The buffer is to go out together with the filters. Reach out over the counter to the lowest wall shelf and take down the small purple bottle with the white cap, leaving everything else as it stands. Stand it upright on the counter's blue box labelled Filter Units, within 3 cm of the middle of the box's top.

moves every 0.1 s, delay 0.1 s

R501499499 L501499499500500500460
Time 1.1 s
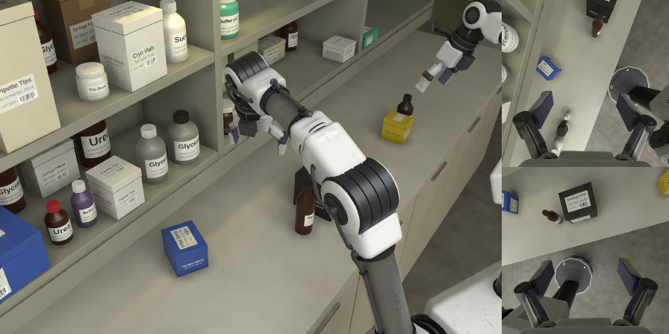C536 R620657551470594519576511564096e672626473 L506658480511594533594501466096e543627400

L499500498500501501460
L496501498500502503460
L490502497500504507474
L485502496500506510500
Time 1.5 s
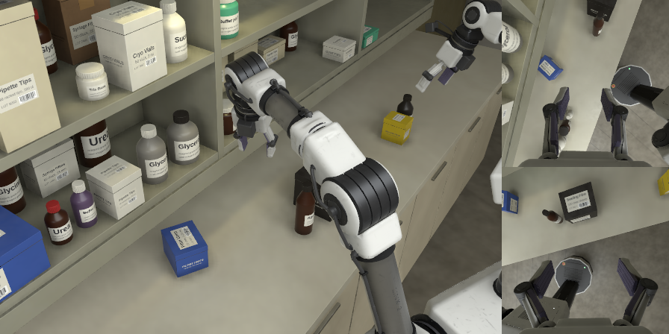C536 R620657551470594519576511564096e672626473 L504658480509594533593504464049e543627399

L481503494500509513500
L478504494499510515500
L476505493498511516500
L476505493497511516500
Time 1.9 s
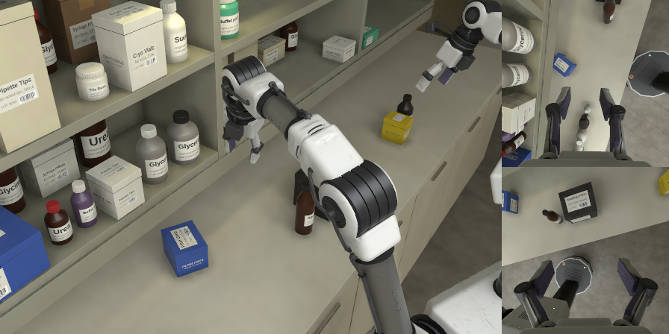C536 R620657551470594519576511564096e672626473 L497659479498595532587518454047e542627398

L476504494497511516500
L476504494496511516500
L477504493496512515500
L477504493495512515500
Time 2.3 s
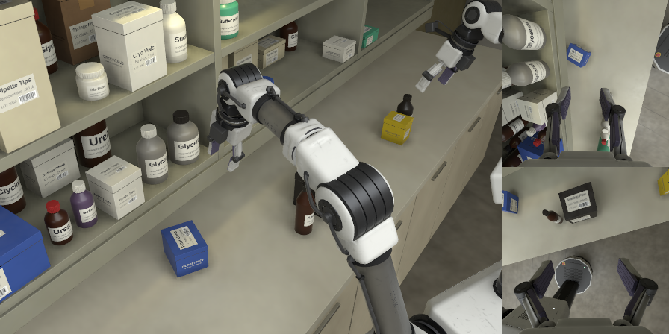C536 R620657551470594519576511564096e672626473 L485662476480594529571534438047e541627397

L477503493495512515500
L477503493494512514500
L478503493494512514500
L478503493494512514500
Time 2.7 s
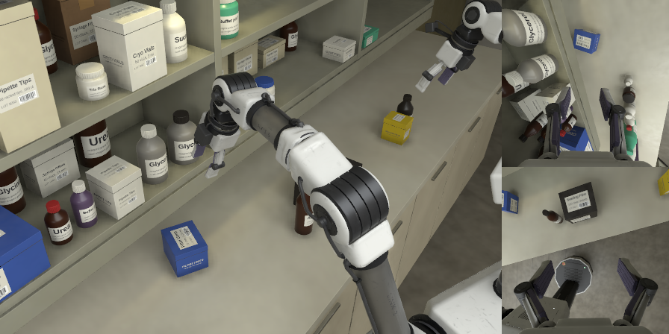C536 R620657551470594519576511564096e672626473 L475664473467591527551541425047e539628395

L478502493493512514500
L478501493493512513500
L478502493493512513500
R501500499 L478502493492512513500
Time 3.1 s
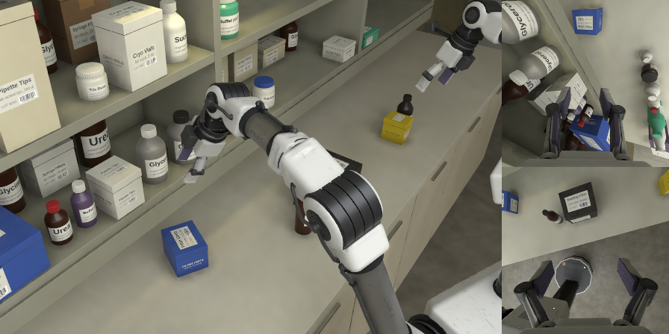C536 R620657551470594519576511564096e672626473 L466665471456586525530541414047e536629394

L478501493492513513500
L479501493492513512500
L479501492492512512500
L478501492492512513500
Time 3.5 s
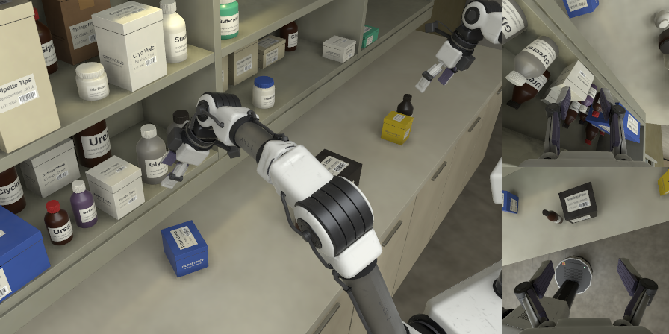C536 R620657551470594519576511564096e672626473 L456666468446581525506533406047e533630391

L477501492492513513500
L477501492491513512500
L477500492491512511500
L476500491491512512500
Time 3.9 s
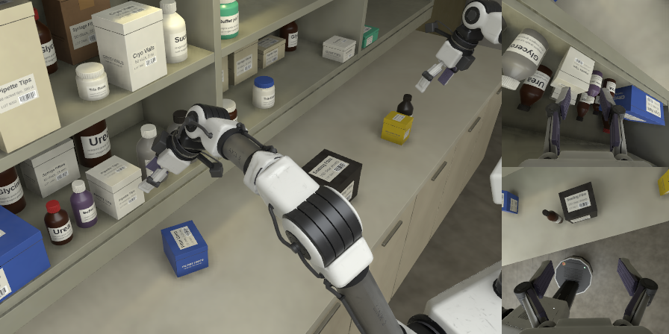C536 R619657551470594519576511564096e672626473 L446667465438574526484521403047e528632388

L474500490492512512500
L473500489493512511500
L473500489495510510500
L474500489496509508500
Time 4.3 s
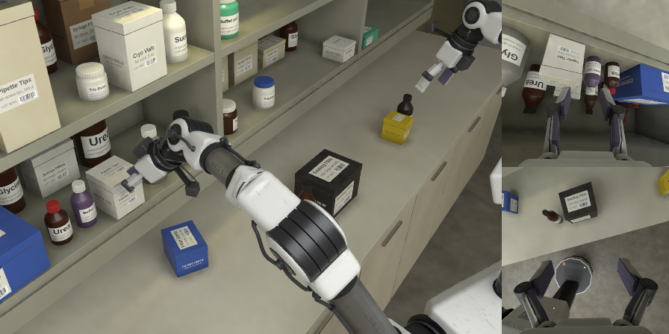C536 R619657551470594519576511564096e672626473 L435668461432567530465506406047e522635384

L479499490498507507500
L484499492499504505500
L492498495500502503500
hold
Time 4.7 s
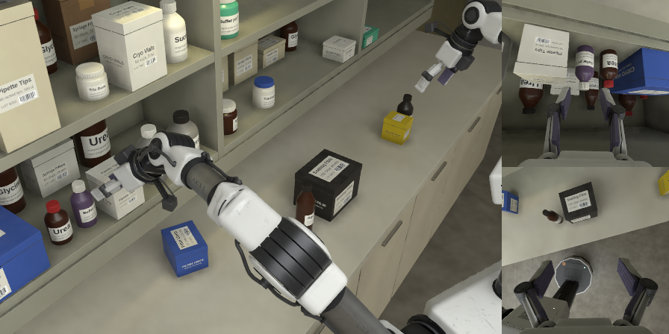C536 R619657551470594519576511564096e672626473 L426668458429562534457500410047e516639379

L501498499
hold
hold
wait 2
L503498499
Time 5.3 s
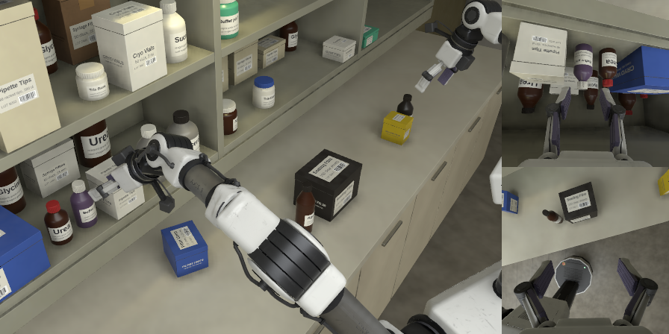C536 R619657551470594519576511564096e672626473 L426668458429562534457500410047e515640379

L504497499
hold
hold
hold
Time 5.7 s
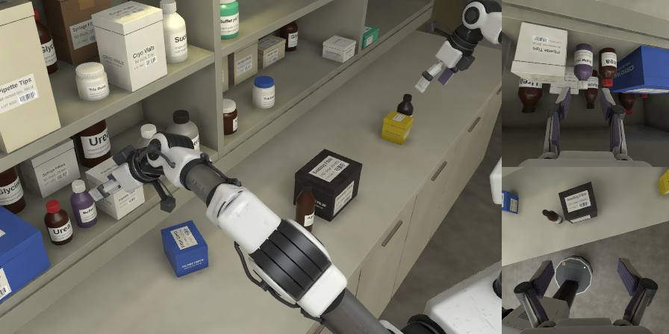C536 R619657551470594519576511564096e672626473 L426668457429562534457500410047e516640378

L497501502500501500500
L492503505
L484507510500503501500
L479511513500504501500
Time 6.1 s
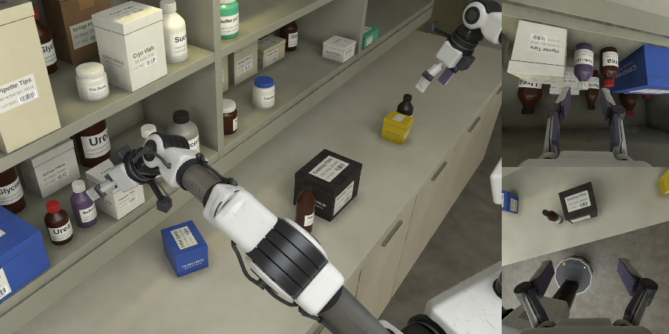C536 R619657551470594519576511564096e672626473 L424669459430562535456500410047e515640380

L476512514500504501500
L477511513501503501500
L482509511501503501500
L486506508
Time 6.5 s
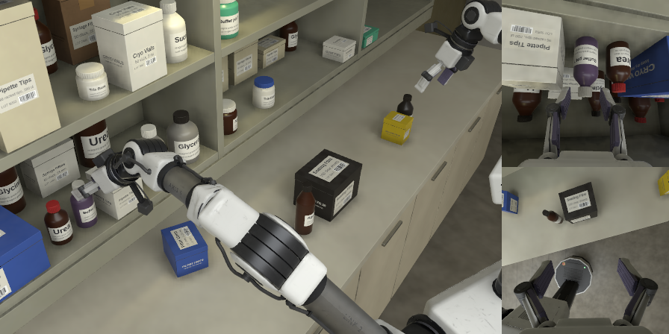C536 R619657551470594519576511564096e672626473 L414674465431562539451500413047e509645388

L490504506500502501500
L493503505
hold
hold
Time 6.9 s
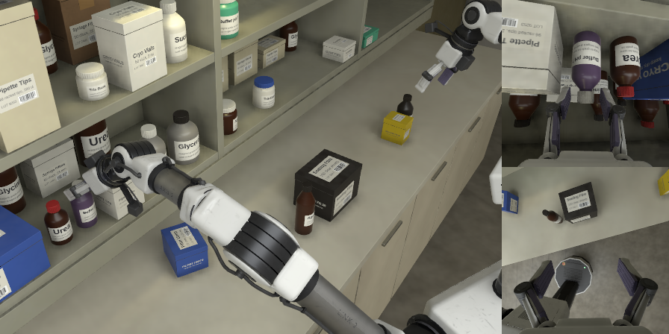C536 R619657551470594519576511564096e672626473 L409676467432561540449500414047e506648393

L502498499
L502498499500501500460
L502499499500501500460
L502499499500500500460
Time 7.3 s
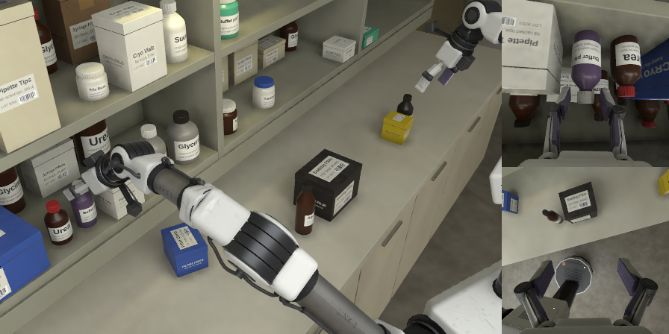C536 R619657551470594519576511564096e672626473 L409676467432561541449500414047e505649393

L502499499500500500466
hold
hold
L502498500
L502496500
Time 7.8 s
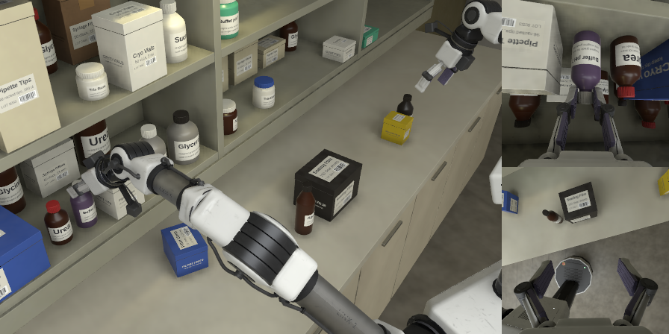C536 R619657551470594519576511564096e672626473 L409676467432561541448500414025e505649393

L502494500
L502491499
L502490499
hold
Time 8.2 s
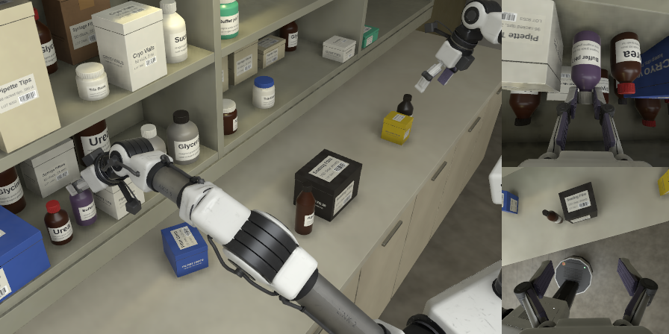C536 R619657551471594519576511564096e672626473 L409674467432561541448500414025e506649394

L502496499
hold
hold
hold
L507497495500498500500
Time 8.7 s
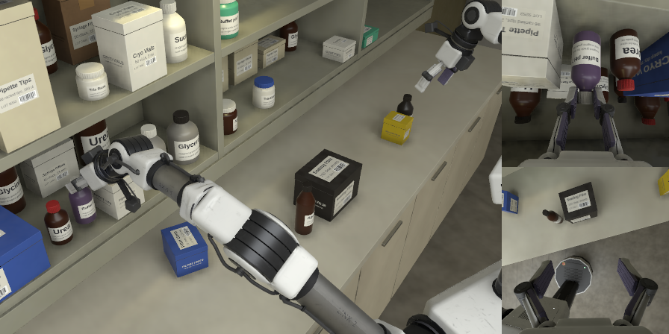C536 R619657551470594519576511564096e672626473 L409673467432561541448500414025e506648394

L513496490500495500500
L520493483500492499500
L525491479500490498500
L531490477500488499500
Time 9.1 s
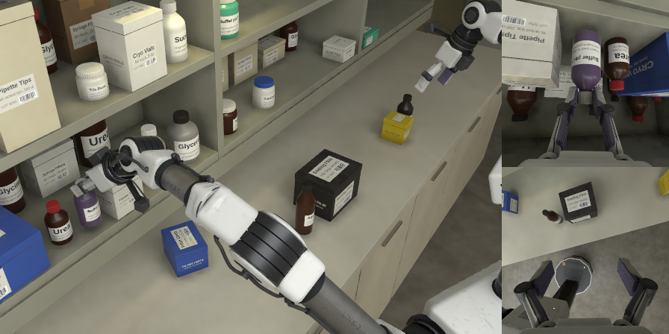C536 R619657551471594519576511564096e672626473 L414672463430562535455500411025e508646390

L535492479499488499500
L538498488499489499500
L539506500500492499500
L540515513500495500500
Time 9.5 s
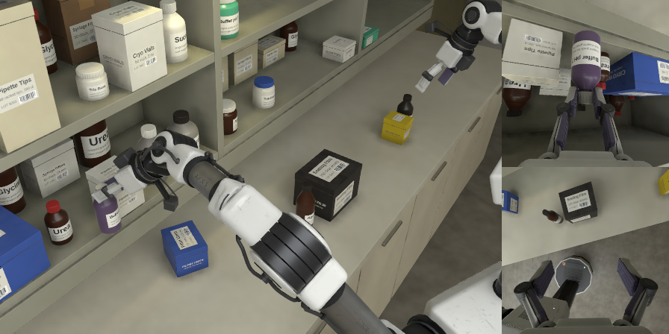C536 R619657551470594519576511564096e672626473 L426670456426562525468500405025e516639382

L541523522500499500500
L541529526500503500500
L539533526500505500500
L535536524500507500500
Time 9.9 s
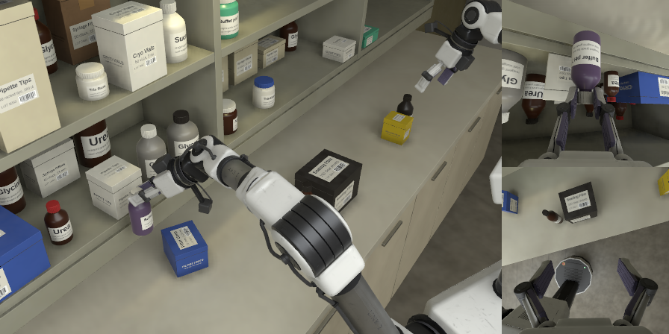C536 R619657551471594519576511564096e672626473 L443680466424561524470500405025e524634385

L534540524500509500500
L533541523500510500500
L531541523500510500500
L531542524500510499500
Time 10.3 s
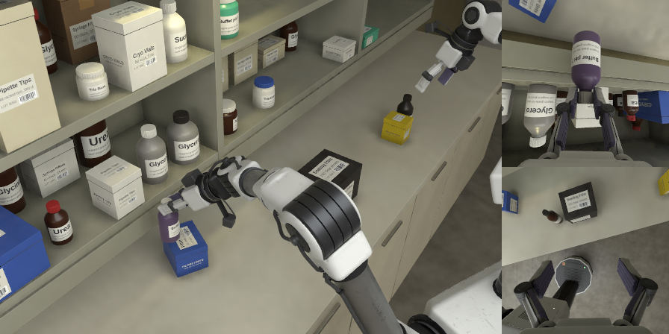C536 R619657551471594519576511564096e672626473 L456696475427560532459500409025e528632392

L529542526500509499500
L526543528500508499500
L522543531499507499500
L513540534499506498500
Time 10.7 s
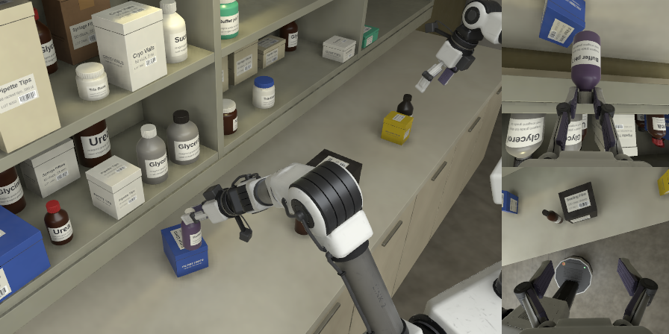C536 R620657551471594519576511564096e672626473 L466711485431560539450500413025e531633405

L504537537500506499500
L493530537500506499500
L485522534501505500500
L482512527501504500500
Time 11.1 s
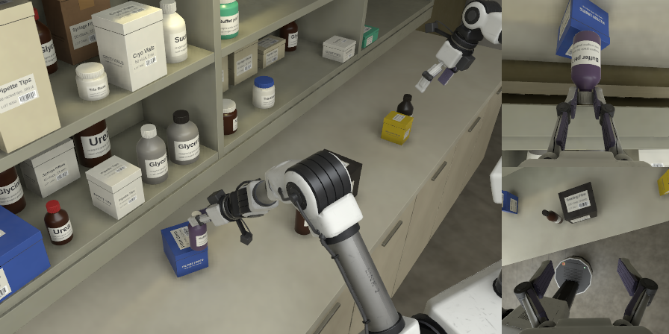C536 R620657551470594519576511564096e672626473 L468727500435562544444499417025e531640424

L483505521501503501500
L486500515
L490499510501501501500
L494499506
